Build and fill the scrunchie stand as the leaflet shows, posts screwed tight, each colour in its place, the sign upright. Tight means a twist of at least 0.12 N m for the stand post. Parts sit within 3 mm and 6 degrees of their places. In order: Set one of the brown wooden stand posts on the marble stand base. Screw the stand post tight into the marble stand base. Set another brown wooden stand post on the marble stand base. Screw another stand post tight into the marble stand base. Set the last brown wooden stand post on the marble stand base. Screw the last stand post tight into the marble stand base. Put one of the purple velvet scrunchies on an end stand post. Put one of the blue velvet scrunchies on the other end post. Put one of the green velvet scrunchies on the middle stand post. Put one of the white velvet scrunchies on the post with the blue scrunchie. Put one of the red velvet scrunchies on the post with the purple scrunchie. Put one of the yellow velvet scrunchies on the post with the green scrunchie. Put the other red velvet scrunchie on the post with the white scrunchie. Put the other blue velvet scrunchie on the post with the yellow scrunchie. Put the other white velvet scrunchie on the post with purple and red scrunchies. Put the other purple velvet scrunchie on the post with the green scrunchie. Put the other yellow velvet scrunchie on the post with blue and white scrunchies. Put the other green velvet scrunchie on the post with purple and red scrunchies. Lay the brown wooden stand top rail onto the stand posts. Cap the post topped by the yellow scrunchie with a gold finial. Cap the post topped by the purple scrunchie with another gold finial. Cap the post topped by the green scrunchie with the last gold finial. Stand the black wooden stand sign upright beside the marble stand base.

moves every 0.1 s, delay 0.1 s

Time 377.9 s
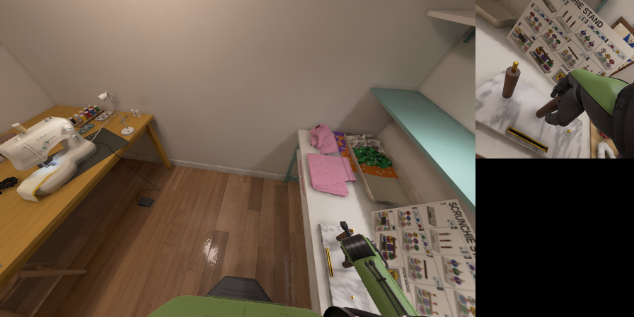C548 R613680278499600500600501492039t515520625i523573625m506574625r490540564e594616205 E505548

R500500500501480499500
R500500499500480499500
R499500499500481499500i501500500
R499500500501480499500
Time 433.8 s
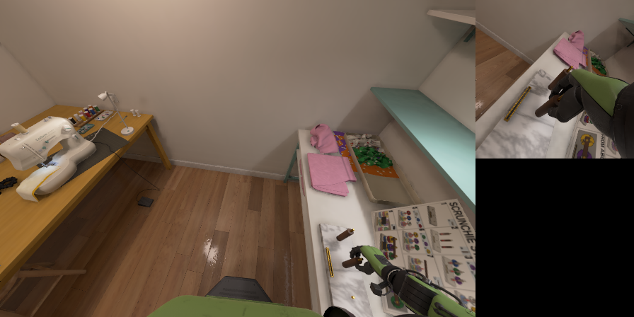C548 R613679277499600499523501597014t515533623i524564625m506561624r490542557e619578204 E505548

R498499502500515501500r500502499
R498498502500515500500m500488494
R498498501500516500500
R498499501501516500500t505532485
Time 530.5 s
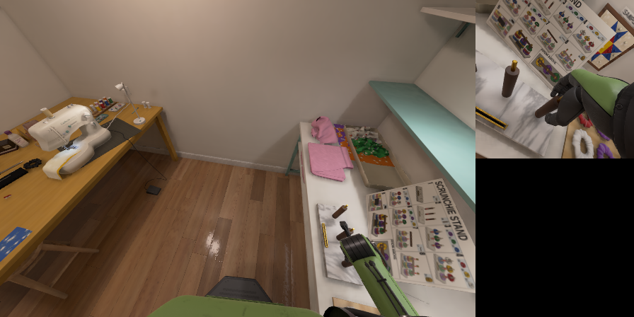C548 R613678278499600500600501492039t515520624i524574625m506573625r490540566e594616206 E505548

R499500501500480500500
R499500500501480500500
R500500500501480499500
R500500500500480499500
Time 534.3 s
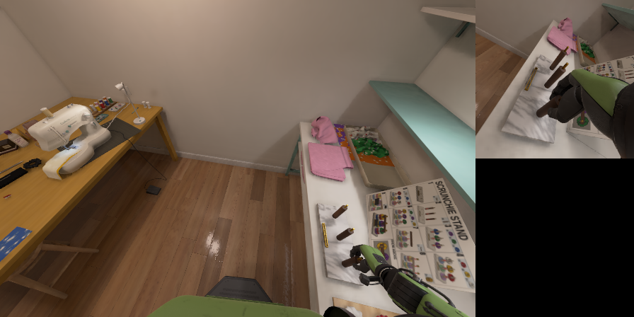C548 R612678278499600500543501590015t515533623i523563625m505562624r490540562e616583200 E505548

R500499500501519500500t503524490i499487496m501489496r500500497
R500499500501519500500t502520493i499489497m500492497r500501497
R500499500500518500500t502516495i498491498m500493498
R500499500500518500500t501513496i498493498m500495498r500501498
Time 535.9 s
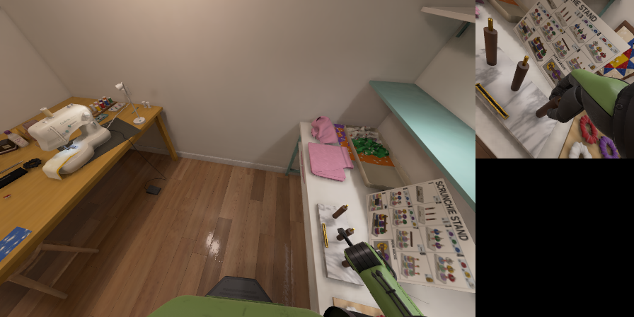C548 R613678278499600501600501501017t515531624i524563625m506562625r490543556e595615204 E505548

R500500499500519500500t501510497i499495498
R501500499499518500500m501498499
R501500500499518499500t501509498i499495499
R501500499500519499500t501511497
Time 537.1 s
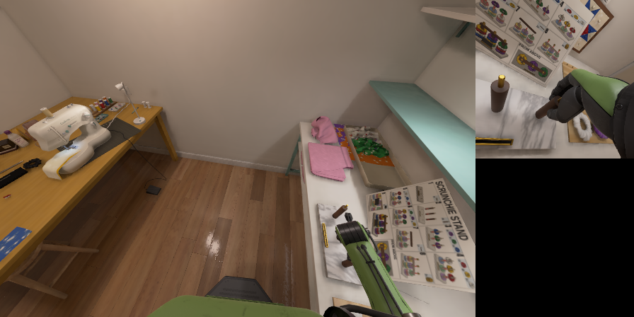C548 R613678278501600500586499450018t515529624i523562625m507562624r490543556e588623216 E505548

Rt501503499i500499500m500499500
Rt500499500i500501500m500501500
Rt500498500i500502500m500503500
Rt500497500i500504500m500504500
R500500500t500496500i500505500m500505500
Rt500492500i500509500m500509501r500498504
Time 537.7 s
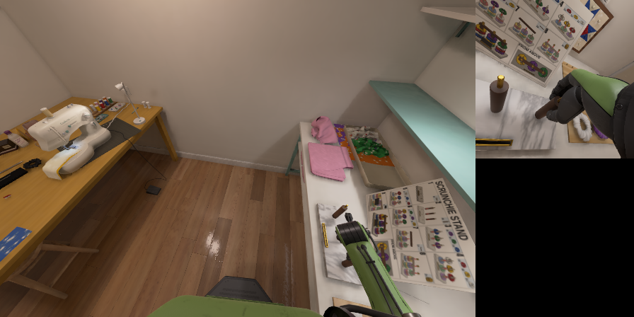C548 R613678278501600500586499450025t515526624i523566625m507566625r490543556e588623216 E505548

Rr500497506
Rt500496500r500497507
Rm500502500r500499506
Rr500500504
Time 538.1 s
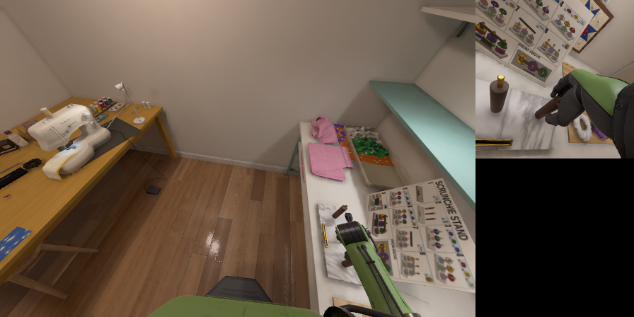C548 R613678278501600500586499450039t515520624i524573625m507573625r490540563e588623216 E505548

R500500500500497500500
R500500500500492501500r500500501
R500500500501486501500r500500501
R500500500501482501500
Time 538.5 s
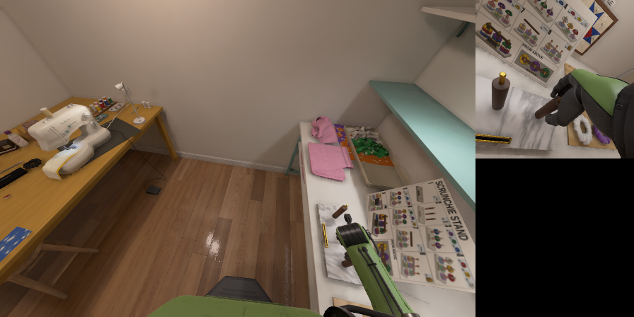C548 R613678278500600500592500460039t515520624i524574625m507573625r490540565e590622213 E505548

R500500499500481501500
R500500500500480501500
R500500501501480501500
R500500501501480500500
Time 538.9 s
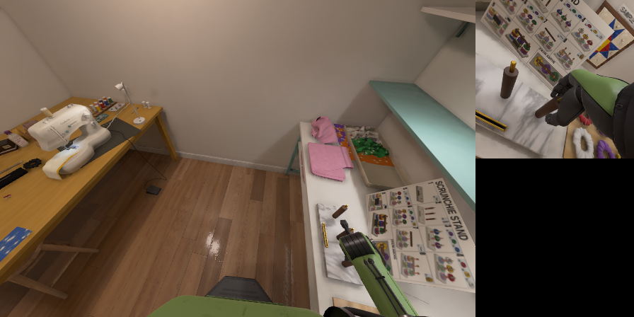C548 R613678278499600501599501488039t515520624i523574625m507573625r490540566e593617207 E505548

R499500500500480500500
R500500500500480500500
R500500500500480500500
R499500500501480500500
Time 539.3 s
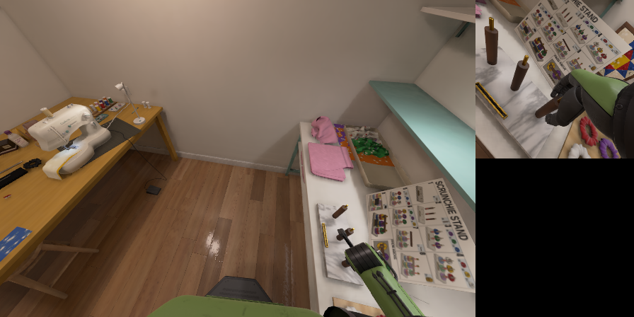C548 R613678278499600500598501518039t515520624i523574625m507573625r490540566e598611201 E505548

R499500500501480500500
R500500500500480500500
R500500500500480499500
R499500500500480500500
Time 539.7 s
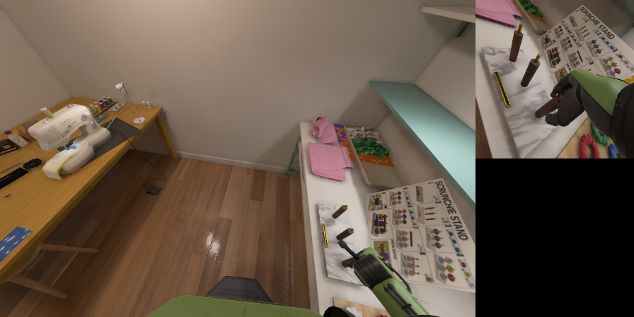C548 R613678278500600500589500546039t515520624i523574625m507573625r490540566e603602197 E505548

R499500500500481500500
R500500500500481500500
R500500500500480500500
R500500500500480501500
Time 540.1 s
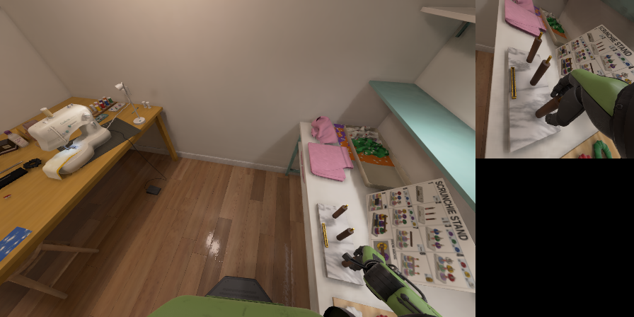C548 R612678278500600500572499570039t515520624i523574625m507573625r490540566e609593197 E505548

R500500500500480501500
R500500500500480500500
R500500500500480500500
R500500500500480500500
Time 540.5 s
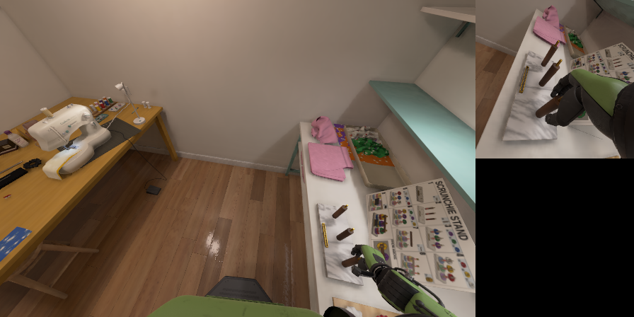C548 R612678278500600500548500588039t515520624i523574625m507573625r490540566e615584200 E505548

R500499500500481500500
R500499500500481500500
R500500500501480500500
R500499500501481500500
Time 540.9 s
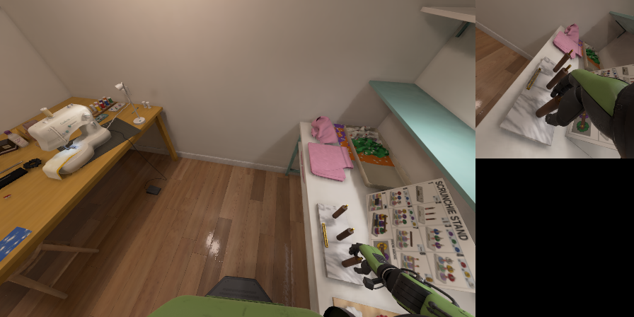C548 R612678278500600500521500598039t515520624i523574625m507573625r490540566e619578203 E505548

R500499499501485500500
R500499499501489500500
hold
hold
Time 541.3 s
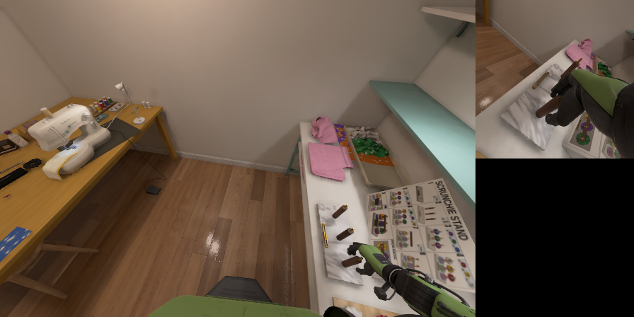C548 R612678278500600501504499600039t515520624i523574625m507573625r490540566e621575205 E505548

hold
Rt500509500i500492500m500492500
Rt501505500i500498500m499498500
R500500500500503500500t502519495i499491498m499491497r500500498
R500500500499507500500t500505500i500495500m500495500r500499500
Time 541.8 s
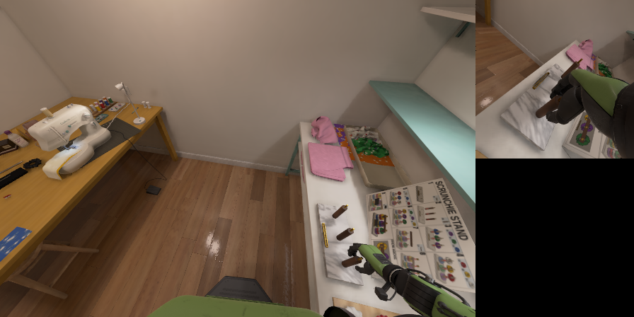C548 R612678277500600501506499600026t515527624i523569625m506569625r490540566e621576205 E505548

R499500500499512500500i500497500m500496500r500500501
R499500501499517500500t499494502i501504501m500498502r500500501
R500500500500519500500t501509498i500497499m500497499r500501500
R500500500500519500500t503527490i498486496m499488495r500500497
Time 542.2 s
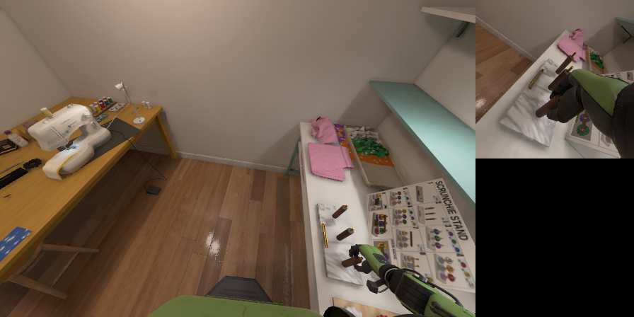C548 R612678278499600500528501596022t515529624i524568625m506564625r490540566e619579203 E505548

R500500500500518500500t505537483i497479494m499483492
R499499501501518500500t503528488i498485495m499487494r500500497
R499499501501519500500t504527489m500489495r500500497
R499499501500519500500t503524490i498487496m500490496r500500497
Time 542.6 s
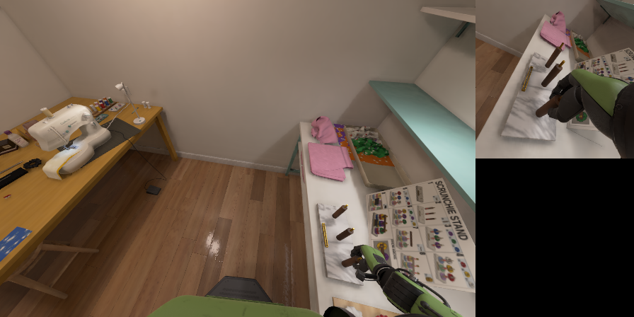C548 R612679278499600500553500585015t514533624i524564625m505561624r490540562e615586199 E505548

R499499500500518499500t503520492i498490497m501493497r500500497
R500499500500518499500t503516495i499492498m501495498r500500497
R500499501500519500500t503512496i499493498m501496499
R500499501500519500500t502511497i499494498m500497499r500501497
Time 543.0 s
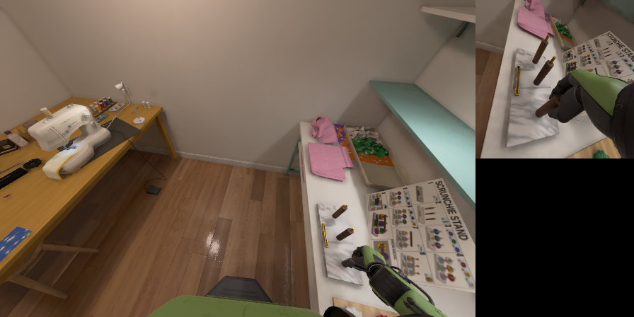C548 R612678278500600501574500567016t514532624i524564625m506561624r490540559e609594197 E505548

R500499501500518500500t502509497i499495498m500498499
R500499501500518500500t502508498i499496499m500498499
R499499501500519500500t503509498r500501499
R499499501500519500500t503513497i499495499m500497499
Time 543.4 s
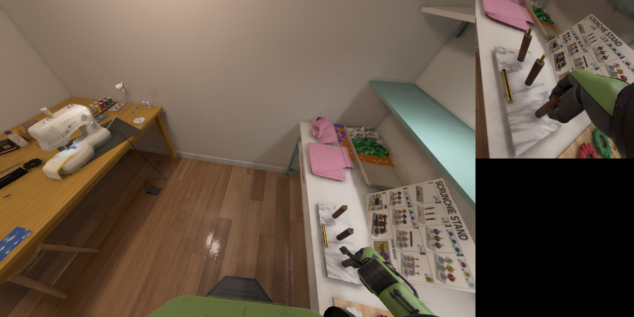C548 R612678278500600501590500545017t514531624i524564625m506561624r490542557e603603197 E505548

R500499501500519501500t504514496i499494499m500496499r500502499
R500499501500518501500t504514496i499493498m500495498
R500499501500518500500t504513496
R500500501499519500500t504511497i499494498m500497499
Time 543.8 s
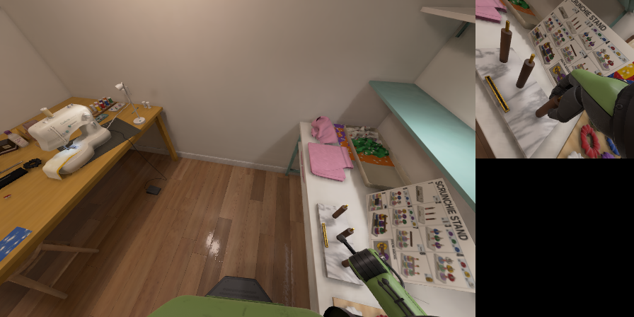C548 R612678278499600501598501519016t514531624i524563625m506561624r490543556e598610201 E505548

R500500501499519500500t503510498i499495499
R500499501500519500500t503509498i499496499m500498500
R501499501500519500500
R501500501500518500500t504508498i499496499m500499500
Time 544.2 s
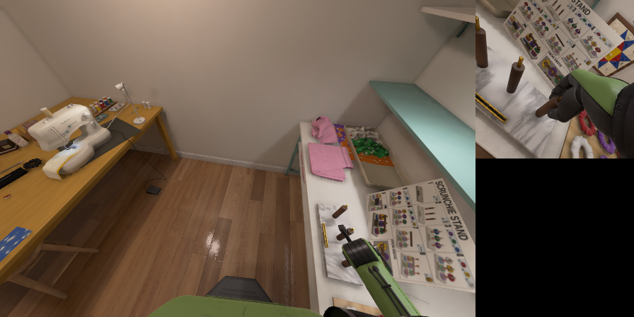C548 R613678278499600501600501490017t514531624i524564625m507561625r490543556e593617206 E505548

R501500501500518500500t504506498i499497499r500499501
R501500501500519499500t503505499i500498500m500501500r500499502
R501500500500519499500t503504499r500498503
R501500501499518499500t503506499r500499503
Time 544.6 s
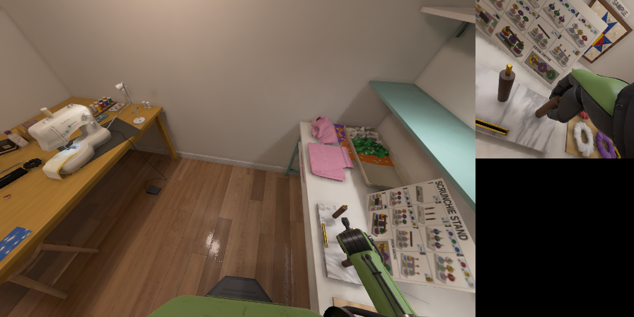C548 R613678278500600501593500464018t514530624i524564626m507562625r490542557e590621212 E505548

R501500501499514499500m500499499
R501500500500510499500m500498499
hold
R501500500500502500500t502505499
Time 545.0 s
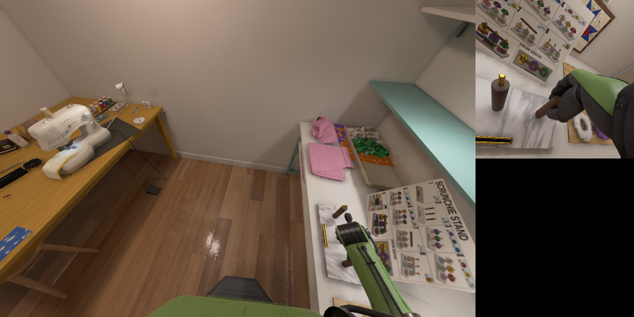C548 R613678278501600500587499450018t515530625i524564626m507562625r490542559e589623216 E505548

Ri499498499m500499500
Rr500500501
Rt502504499
Rt501501500i500499500r500499500
Rt500499500i501501501m500501500r500500499
Rt500498500i501502500m500502500
Rt500497500i500504500m500504500
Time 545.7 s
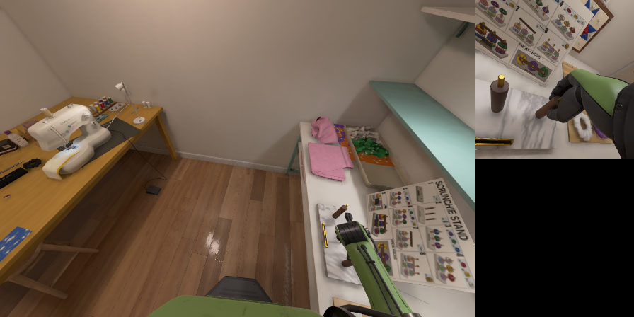C548 R613678278501600500586499450020t515528625i524564626m507563625r490541559e588623216 E505548

Rt500496500i500505500m500505500
Rt500492500i500509500m500509500r500499503
Ri500507500m500508500r500499505
Rr500499505
